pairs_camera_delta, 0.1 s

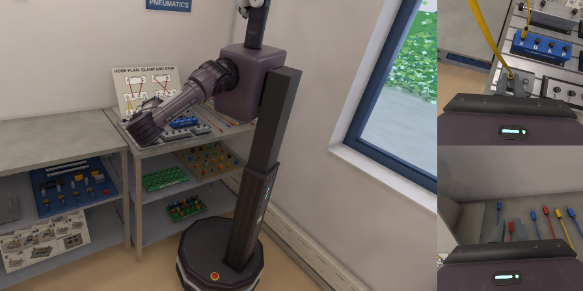R -192 -322 1916, -55 9 83, 80 -20 56, 22. L -363 -60 1371, -52 44 73, 69 -29 66, 13. Base. Camera 1612, 14 -85 -51

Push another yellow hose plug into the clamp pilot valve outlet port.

R: position x=+0 y=+0 z=+0 | L: position x=-1 y=+5 z=+2 rotation rx=-0.4 ry=+0.0 rz=-0.1 grip=-13 | base forward=+0 left=+0 turn_left=+0.0
